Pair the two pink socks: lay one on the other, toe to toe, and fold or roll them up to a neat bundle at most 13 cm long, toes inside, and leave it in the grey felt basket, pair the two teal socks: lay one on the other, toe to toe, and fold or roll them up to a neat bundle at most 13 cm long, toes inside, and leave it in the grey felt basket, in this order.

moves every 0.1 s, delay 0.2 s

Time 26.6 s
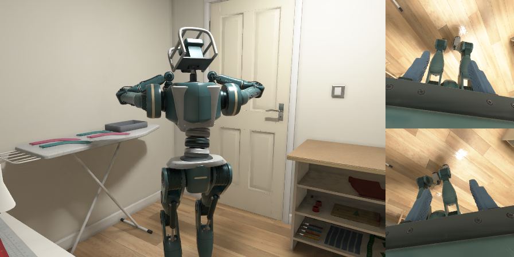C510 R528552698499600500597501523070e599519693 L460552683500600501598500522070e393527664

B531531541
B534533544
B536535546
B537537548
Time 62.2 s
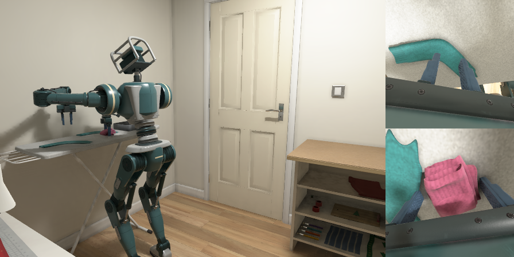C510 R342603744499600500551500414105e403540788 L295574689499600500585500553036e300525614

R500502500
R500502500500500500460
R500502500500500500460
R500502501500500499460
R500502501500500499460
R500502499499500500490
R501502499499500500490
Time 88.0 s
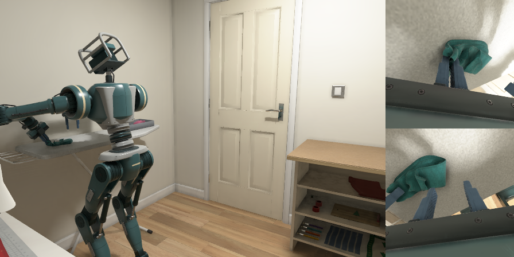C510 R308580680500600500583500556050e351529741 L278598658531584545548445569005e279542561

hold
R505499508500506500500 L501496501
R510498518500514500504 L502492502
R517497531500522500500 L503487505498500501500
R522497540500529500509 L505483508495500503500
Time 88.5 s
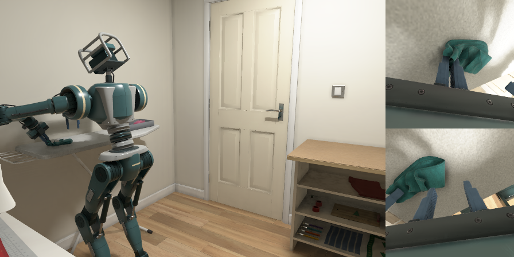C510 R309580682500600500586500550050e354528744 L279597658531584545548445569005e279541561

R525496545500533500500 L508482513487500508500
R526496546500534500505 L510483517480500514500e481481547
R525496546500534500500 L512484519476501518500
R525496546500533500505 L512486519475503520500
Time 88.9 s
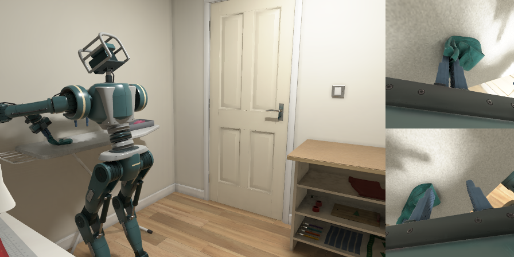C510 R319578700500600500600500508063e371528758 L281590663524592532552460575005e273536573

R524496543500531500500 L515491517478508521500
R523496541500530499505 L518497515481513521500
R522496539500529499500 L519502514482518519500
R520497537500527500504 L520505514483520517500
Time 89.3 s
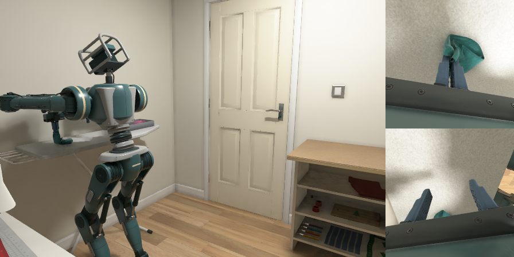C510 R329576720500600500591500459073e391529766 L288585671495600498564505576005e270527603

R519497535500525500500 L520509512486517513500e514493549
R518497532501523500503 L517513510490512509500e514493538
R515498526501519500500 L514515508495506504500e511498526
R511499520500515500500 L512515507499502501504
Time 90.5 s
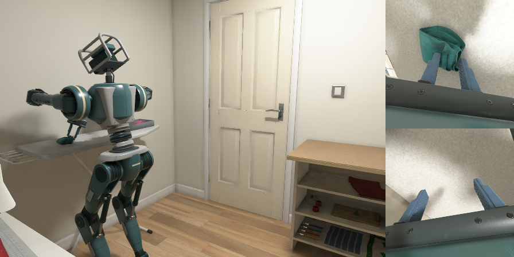C510 R342574744500600500551500414089e413528768 L305593681466592478578540549035e280526635

L498476499504500495500e495480487
L484471490507500489500e481485461
R498499497 L468473479511500482500e472489432
R495500493 L458480471514500478504e472501412
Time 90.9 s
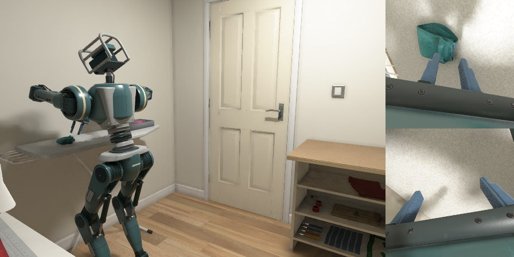C510 R342574744500600500552500414105e413528768 L306585682471594482580534550035e278518629

R486501481 L459486466511500482500e482509418
R476502468 L464492462506500489510e493509433
R469503458 L469495460503500495500e500506444
R464503452 L472498459500499498519e504503452
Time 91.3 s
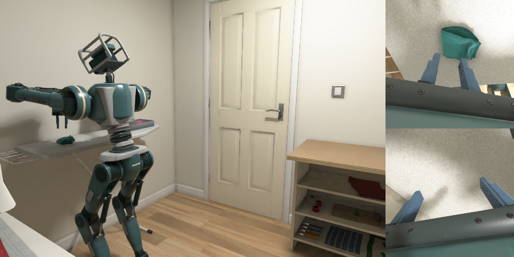C510 R338575738500600500552500414105e404528768 L289577669498600499585503553035e270520594

R462502449 L473499458
R462502449e442497479 L474498458499500500523
R462503449e444497474 L474498458
R462503449e447496469 L473499458500500500514
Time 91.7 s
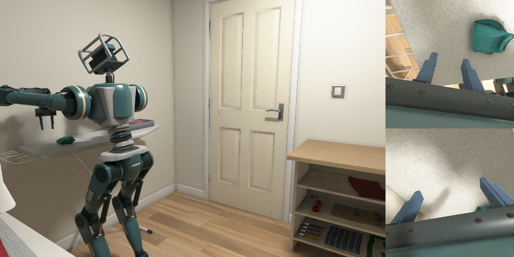C510 R322576716500600500552500414105e378527761 L277576651501600500584499554054e273522573

R463503449e450497464 L473499459
R463502449e453500460 L474498459500500500509
R463502450 L474498459
R465503453 L475499461499500501509
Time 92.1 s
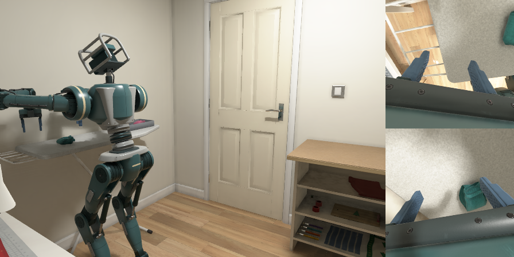C510 R306577693501600500551500414105e355526745 L265575632501600501584499553077e280524556

R472503464 L480500470
R481502476 L487499480
R491500489 L494499491
hold
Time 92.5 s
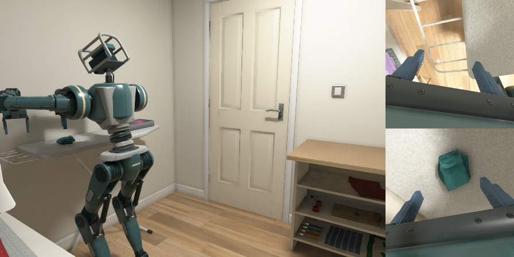C510 R293578675501600500551500414105e343527729 L255574617500600500585499553090e286526548

hold
hold
hold
hold
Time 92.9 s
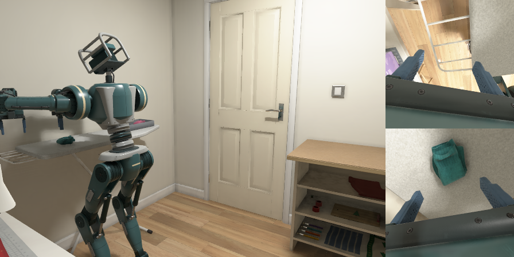C510 R291578673500600500551500414105e343527728 L255574616500600500585500553090e286526548

R502507502
R505516504500500500496
R508525506 L500500500
R509531507
R507532504
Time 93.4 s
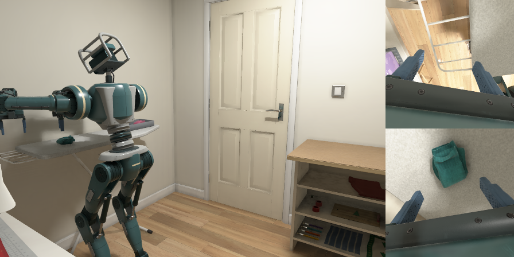C510 R293583674500600500551500414101e344530730 L255574616500600500585500553090e286526548

R503529502
R501527501
R500525501501500500503
R500519501
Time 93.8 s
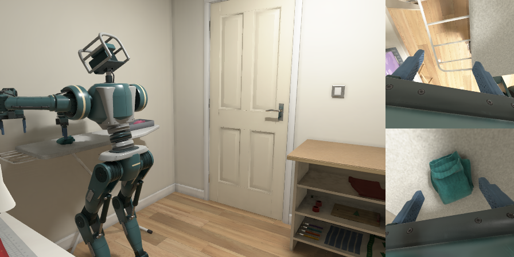C510 R295596676500600500552500414101e345537732 L255574616500600500585500553090e286526548

R500512499500500500495
R500505500
hold
L500500500
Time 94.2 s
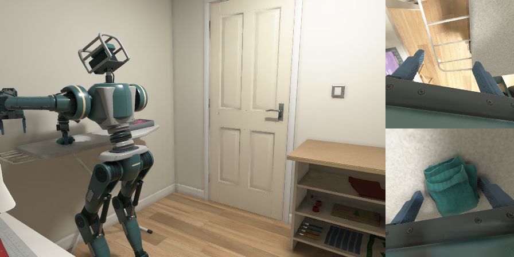C510 R295603676500600500552500414099e345539731 L255574616500600500585500553090e286526548

hold
hold
hold
R500502501
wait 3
R500503501
hold
R500502501501500500460
R500502501501500500460
R499502501501500500460
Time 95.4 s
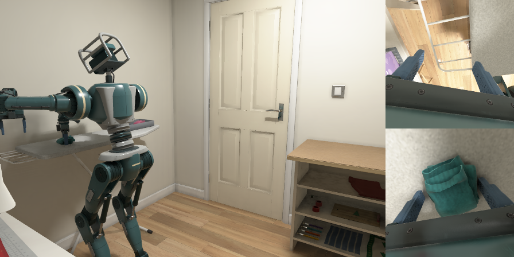C510 R295604676500600500551499414099e345540731 L255574615500600500585500553090e286526548

R499502502501500500460
R500502501501500501490
R499503502501500501490
R500503499501500500490
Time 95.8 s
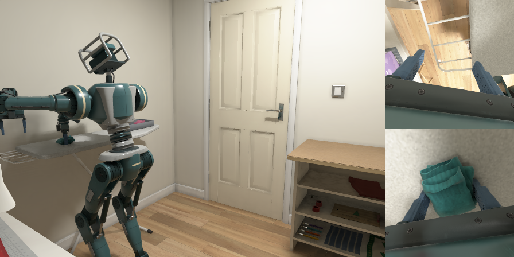C510 R295604676501600500552499414067e345540732 L255574615500600500585500553090e286526548

R500502501501500500490
R499502502501500500490
R499502502501501500490
R499503501501500500490
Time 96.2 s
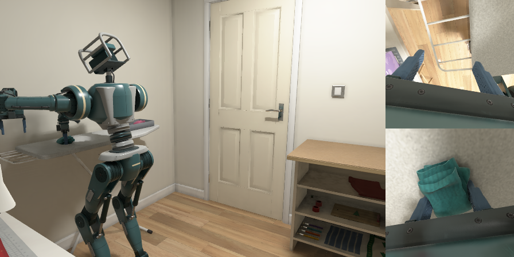C510 R296604676501600500552499414053e345540731 L255574615500600500585500553090e286526547

R499503502501500501490
R499502502501501501490
R499502502501501500490
R499502503501500500490
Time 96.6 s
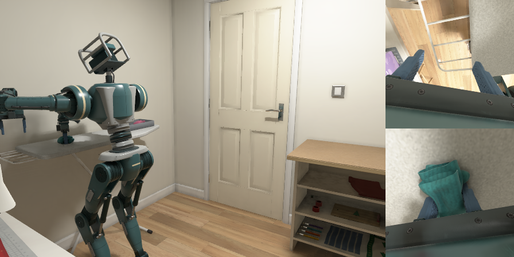C510 R296604675500600500552500414035e345540731 L255574615500600500585500553090e286526548

R499503502501500500490
R499503502501500500492
R499502502
hold
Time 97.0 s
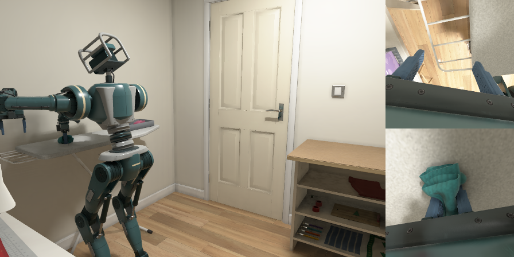C510 R296604675501600500552499414018e345540731 L255574615500600500585500553090e286526548

hold
hold
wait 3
R500495503
R502488505
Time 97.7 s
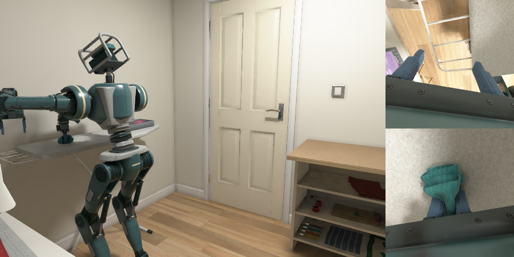C510 R296604676501600500552500414017e345540731 L255574615500600500585500553090e286526548

R504475507
R506465510
R511463518
R516467527
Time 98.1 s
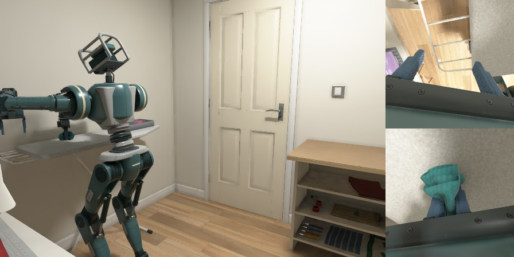C510 R297594679500600501552501414017e347534735 L255574616500600500585500553090e286526548

R521474538
R525480546
R527483549
R528484550
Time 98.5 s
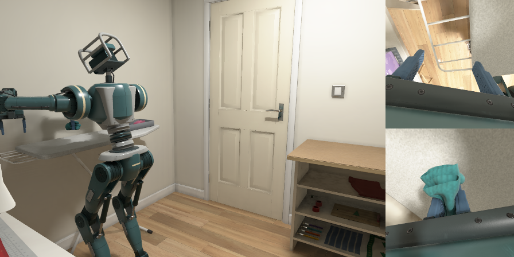C510 R306581695500600501551501414017e359528748 L255574616500600500585500553090e286526548

R529487551500499500500
R529490552500497500500
R529495552500495499500
R529498552500493499500
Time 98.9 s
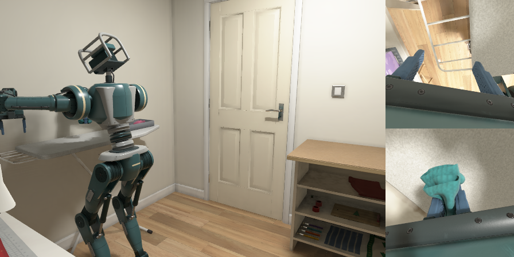C510 R318576718499600500553501415017e379526762 L255574616500600500585500553090e286526547

R529499553500492499500
R529500553500492499500
R529500553500493500500
R529500552501493500500e542499502
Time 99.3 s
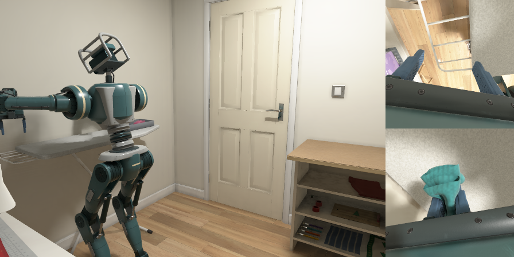C510 R331575741500600500563500422017e401528768 L255574616500600500585500553090e286526547

R530500553501492500500e539499500
R529500553500492499500e533501498
R529501553500492499500e528502497
R529500552501492500500e525501496
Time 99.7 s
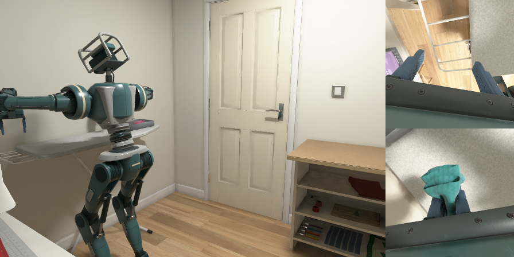C510 R343575765500600500571500430017e418528768 L255574616500600500585500553090e286525547

R529499552501492500500
R529500552500492500500
R528500550500493500500
R526500545501493500500
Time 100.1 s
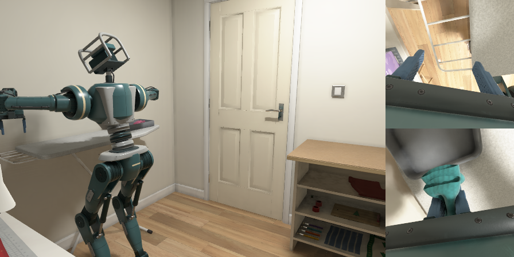C510 R356575789499600500579500438017e427529767 L255574615500600500585500553090e286526547

R519500533501495499500
R512500521501497499500
R505500510501498500500
hold
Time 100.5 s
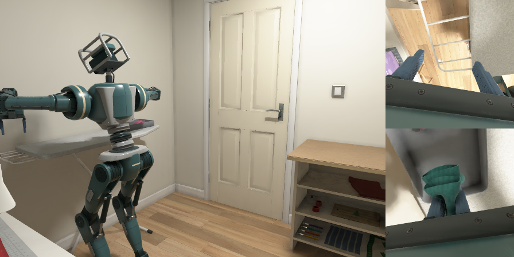C510 R364575804500600500583500444016e429529766 L255574616500600500585500553090e286526548

hold
hold
hold
hold
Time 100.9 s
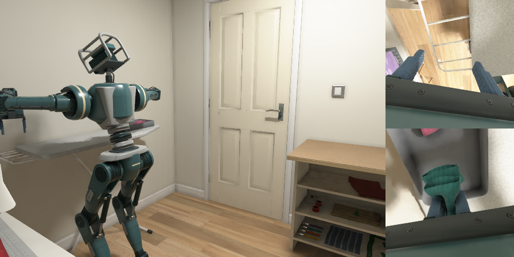C510 R365575805499600501583501445016e429529766 L255574616500600500585500553090e286526548

R498510500
R497521501499499500500
R497532501
R497538501500499499500
R498537500
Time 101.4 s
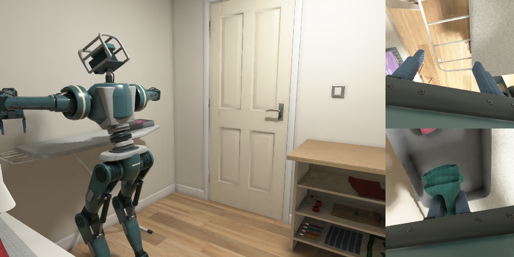C510 R364581805500600500584500445016e428531766 L255574616500600500585500553090e286526548

R499532500
R500524500
R500516500
R500508500
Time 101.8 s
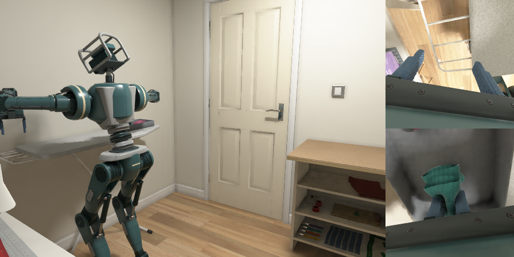C510 R363597805501600500584499446016e427534767 L255574616500600500585500553090e286526548

R500503500500500500540
R500500500500500500540
R500500500500500500540
R500499500500500500540
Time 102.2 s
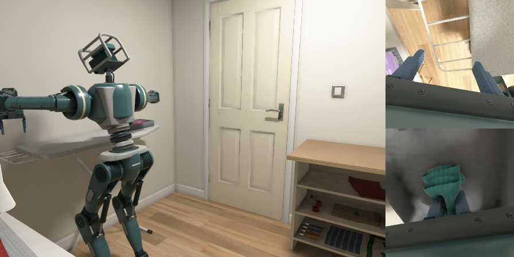C510 R363600805501600500584500446026e427535767 L255574616500600500585500553090e286526548

R500499500500500501540
R500500500500500501537
hold
R500500500
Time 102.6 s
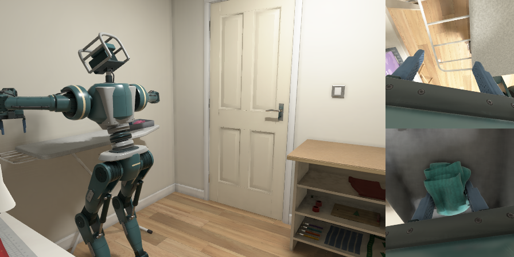C510 R363600805500600500584500446062e427535766 L255574616500600500585500553090e286526548

hold
hold
hold
hold
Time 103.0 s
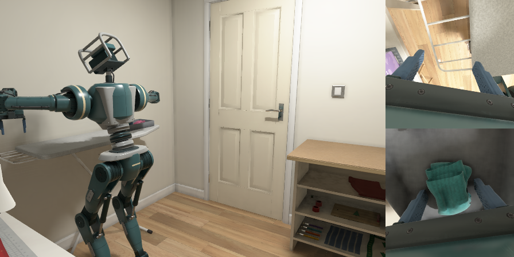C510 R363600805500600500584500446085e427535766 L255574616500600500585500553090e286526548

R500494500
R500486500
R501475500e501492501
R504468500e503488501
R513470501e510491498
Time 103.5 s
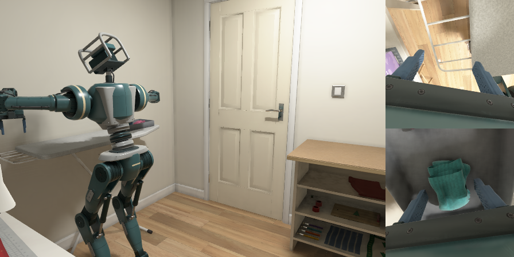C510 R363593805500600500584500446085e428533766 L255574616500600500585500553090e286526548

R523476501499500499489
R534485502
R542493503500500500477
R544497503
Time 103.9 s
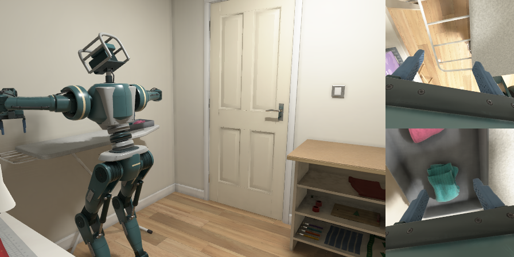C510 R373583806500600499584499446074e435530764 L255574616500600500585500553090e286526548

R541498502500500500479
R530498502
R519499501
R509500500
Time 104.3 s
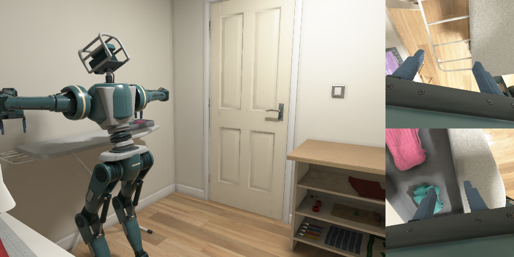C510 R390581807500600500584500446044e448530759 L255574616500600500585500553090e286526548

R503500500
hold
hold
R499508502500501500500
R500518503500503500500
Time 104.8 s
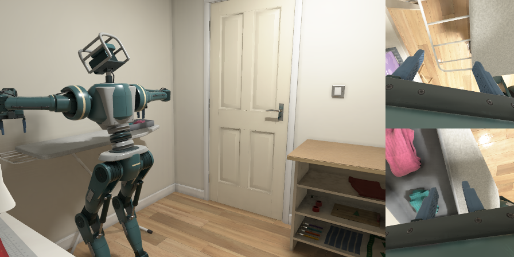C510 R392581807500600500584500446044e449530758 L255574616500600500585500553090e286526548

R500526503
R500528502500501500500
R500524500
R500517500
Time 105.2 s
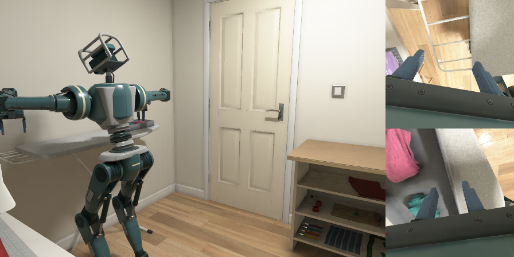C510 R392590808500600500582500443044e448531759 L255574616500600500585500553090e286526548

R500508500
R500503500
hold
R500500500500500500460
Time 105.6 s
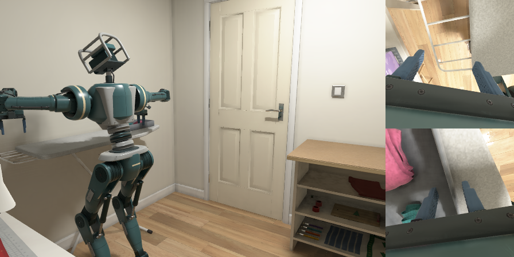C510 R392596808500600500582500443044e448531759 L255574616500600500585500553090e286526548

R500499500500500500460
R500499500500500500460
R500500500500500500465
hold
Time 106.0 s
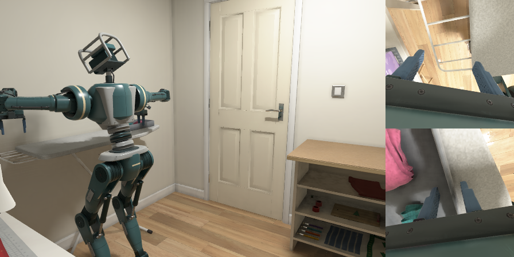C510 R392596808500600500582500443030e448531759 L255574616500600500585500553090e286526548

hold
hold
hold
hold
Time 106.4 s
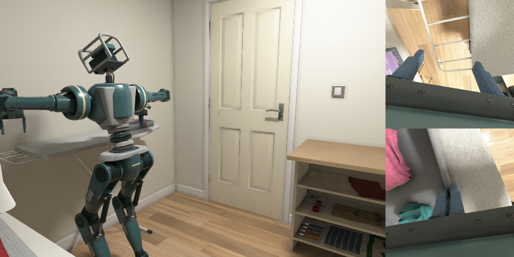C510 R392596808500600500582500443004e448531759 L255574615500600500585500553090e286526548

R500497500
R500493500
R500490501
R500491500
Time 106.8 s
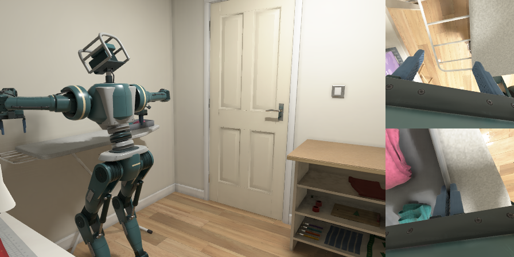C510 R392595808500600499582499443004e448531759 L255574616500600500585500553090e286526548

R500494500
hold
hold
hold
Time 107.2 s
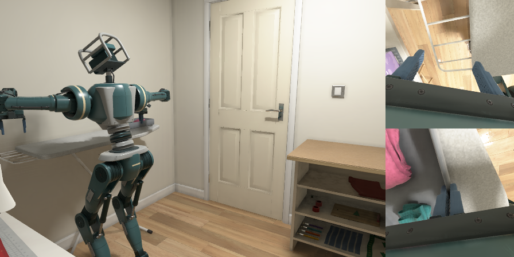C510 R392592808500600499582499443004e448531759 L255574616500600500585500553090e286526548

hold
R494499494501500501500
R488499486
R482500477501499500500
R477500471501498500500
R478503473
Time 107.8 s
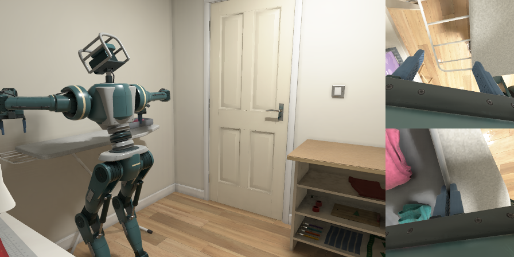C510 R389592804500600500582500443004e449531758 L255574616500600500585500553090e286526548

R483507478500498501500
R490509487
R496509496500500500524
hold
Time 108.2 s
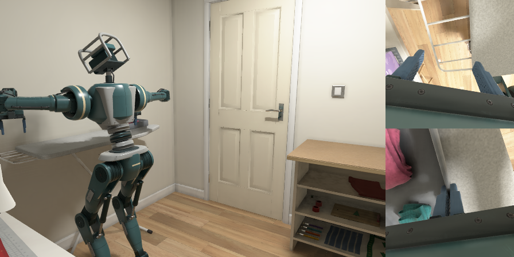C510 R381595793500600501584500446004e447531759 L255574616500600500585500553090e286526548

R499502500
hold
hold
hold
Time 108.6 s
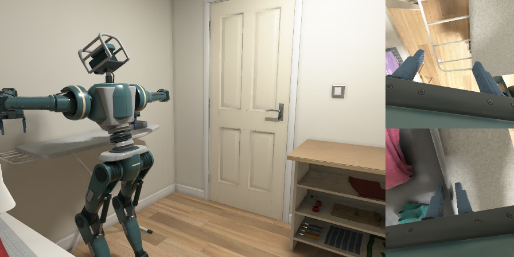C510 R380596792500600501584500445028e447532759 L255574616500600500585500553090e286526548

R501499500
R501493500
R500485500500500500504
R498474499
R495465498500500500509
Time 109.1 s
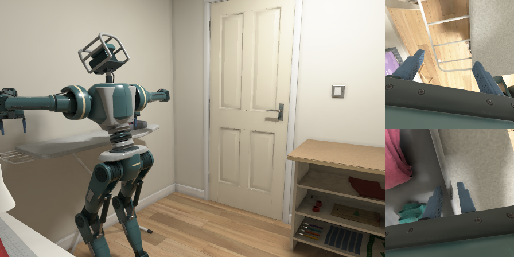C510 R380594793500600501584500445028e447531759 L255574616500600500585500553090e286526548

R487463498
R480464497499500500515
R475465496e478493510 Le501500500
R472465495500500500521
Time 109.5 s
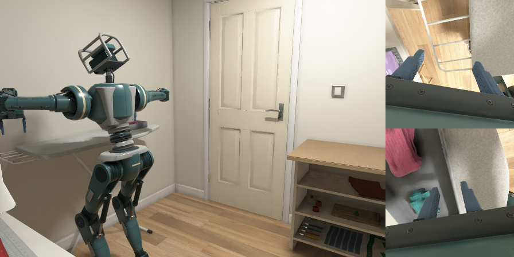C510 R376579792500600501584500445044e443530761 L255574615500600500584500553090e286526548

R470466495
R471467495500500500521
R471467496
R473469496500500500522
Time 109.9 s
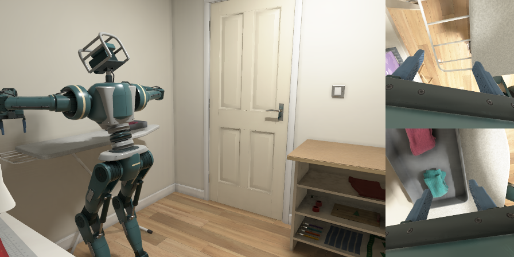C510 R364564790500600501584500446073e431527766 L255574615500600500585500553090e286526548

R479476496
R487484498
R494493499
R498498500
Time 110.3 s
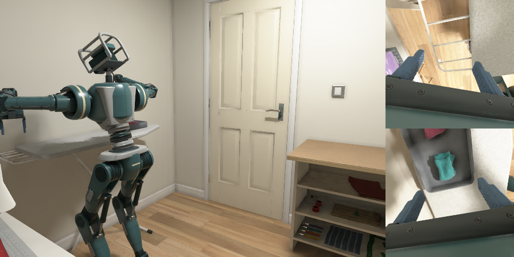C510 R353552788500600501584500445100e420523767 L255574615500600500585500553090e286526548

hold
hold
hold
hold
